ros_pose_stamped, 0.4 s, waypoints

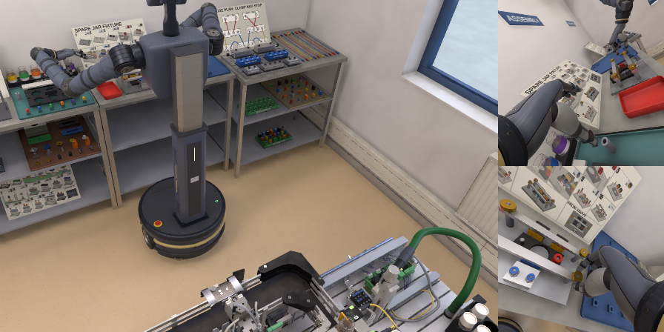R 455 -80 87, 0 0 -100, 100 -10 0, 10, tips 11 30 125, 18 64 126, 6 45 69, -10 42 62, -22 41 56. L 582 329 143, 15 -48 -86, -25 83 -50, 96, tips 15 12 123, 21 -106 124, 4 -106 125, -13 -107 122, -28 -104 102. Base. Camera -1597 701 1247, 61 -45 -65, -53 -84 8
right_pose: {position: {x: 0.4547, y: -0.0801, z: 0.0869}, orientation: {x: 0.741, y: 0.671, z: 0.002, w: 0.001}}
right_gripper: {position: 0.0096}
right_thumb: {thumb_x: 0.0113, thumb_y: 0.0299, thumb_z: 0.1252}
right_index: {index_x: 0.0181, index_y: 0.0643, index_z: 0.1256}
right_middle: {middle_x: 0.0065, middle_y: 0.0448, middle_z: 0.0690}
right_ring: {ring_x: -0.0098, ring_y: 0.0422, ring_z: 0.0618}
right_little: {little_x: -0.0217, little_y: 0.0415, little_z: 0.0559}
left_pose: {position: {x: 0.5818, y: 0.3286, z: 0.1431}, orientation: {x: -0.143, y: 0.955, z: -0.258, w: 0.039}}
left_gripper: {position: 0.0960}
left_thumb: {thumb_x: 0.0150, thumb_y: 0.0120, thumb_z: 0.1231}
left_index: {index_x: 0.0211, index_y: -0.1057, index_z: 0.1242}
left_middle: {middle_x: 0.0040, middle_y: -0.1062, middle_z: 0.1253}
left_ring: {ring_x: -0.0125, ring_y: -0.1069, ring_z: 0.1215}
left_little: {little_x: -0.0281, little_y: -0.1044, little_z: 0.1022}
base: {forward: 0.0000, left: 0.0000, turn_left: 0.000}

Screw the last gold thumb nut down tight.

right_pose: {position: {x: 0.4544, y: -0.0797, z: 0.0879}, orientation: {x: 0.741, y: 0.671, z: 0.002, w: 0.001}}
right_gripper: {position: 0.0144}
right_thumb: {thumb_x: 0.0178, thumb_y: 0.0254, thumb_z: 0.1249}
right_index: {index_x: 0.0148, index_y: 0.0694, index_z: 0.1254}
right_middle: {middle_x: 0.0065, middle_y: 0.0447, middle_z: 0.0682}
right_ring: {ring_x: -0.0098, ring_y: 0.0422, ring_z: 0.0619}
right_little: {little_x: -0.0216, little_y: 0.0415, little_z: 0.0559}
left_pose: {position: {x: 0.5811, y: 0.3290, z: 0.1431}, orientation: {x: -0.144, y: 0.954, z: -0.260, w: 0.038}}
base: {forward: 0.0000, left: 0.0000, turn_left: -0.001}
